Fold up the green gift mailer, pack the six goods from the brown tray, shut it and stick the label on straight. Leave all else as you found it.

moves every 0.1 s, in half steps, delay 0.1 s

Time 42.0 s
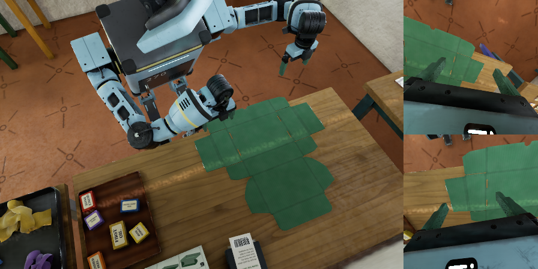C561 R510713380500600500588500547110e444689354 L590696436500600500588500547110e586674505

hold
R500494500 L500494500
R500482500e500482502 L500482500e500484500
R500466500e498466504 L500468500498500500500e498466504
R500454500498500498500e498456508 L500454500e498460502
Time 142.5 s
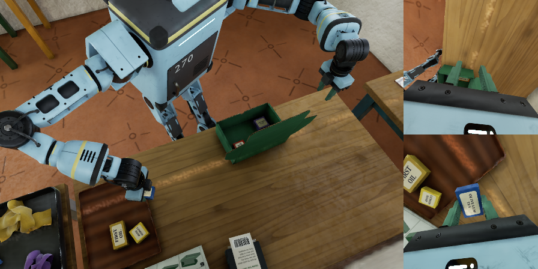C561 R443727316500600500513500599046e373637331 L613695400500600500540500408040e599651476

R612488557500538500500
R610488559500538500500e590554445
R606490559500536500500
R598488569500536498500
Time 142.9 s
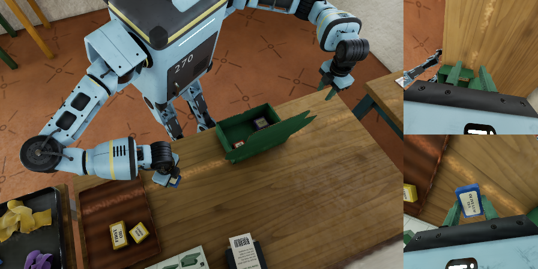C561 R467724328500600500540500591046e390649319 L613694400500600500539500408040e599651476

R588490583502538500500
R579490592500536500500
R575488598500536500500
R577490598500536500500e628544498
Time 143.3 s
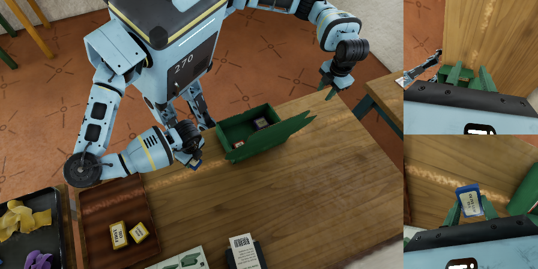C561 R486722347500600500564500577046e414661312 L613694400500600500539500408040e599651476

R581492592500534500500e634540510
R590494581500530498500e633538524
R596498575502528498500e629534536
R600500573502528500500e625528546
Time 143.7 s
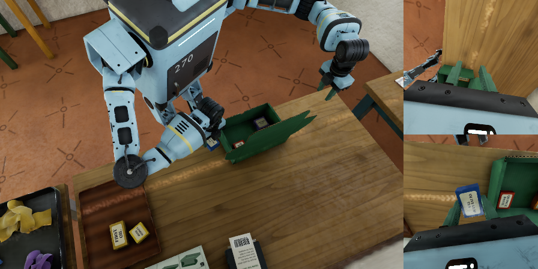C561 R504721366500600500581500559046e443670314 L613695400500600500539500408040e599650476

R596506571500526500500e616526555
R586526564500522498500e592528557
R572554554500520498500e564534554
R543588531500512498500e525540541
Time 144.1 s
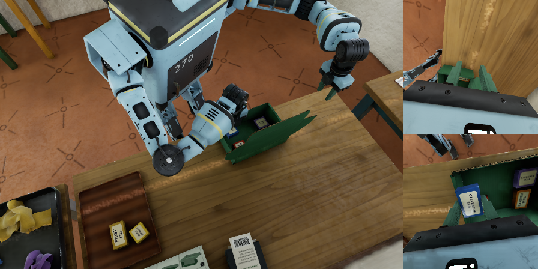C561 R525725381499600500590501543046e468676326 L613695400500600500540500408040e599650476

R514606510e493542526
R500582498
R496548498
R496524498
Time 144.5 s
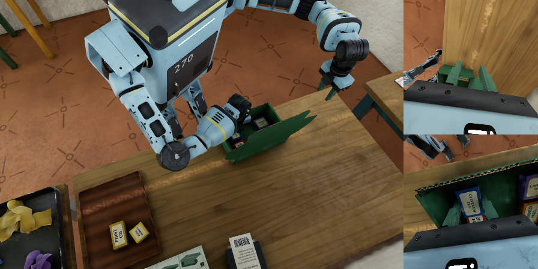C561 R528743384500600500592500540046e471684333 L613694400500600500539500408040e599650476

R498512498
hold
hold
hold
R500502500500500500514
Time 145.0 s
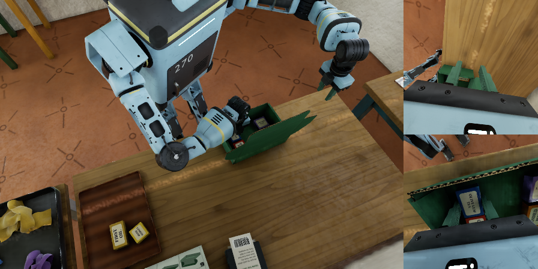C561 R528745383500600500592500540046e470686333 L613694400500600500539500408040e599650476

R500502500500500500511
hold
hold
R500470500
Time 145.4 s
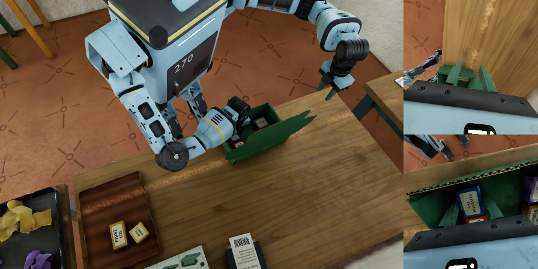C561 R528745383500600500592500540057e470686333 L613694400500600500539500408040e599650476

R500418500
R492388492500504500500e511454474
R475388481500510502504e499452466
R451416461500520502500
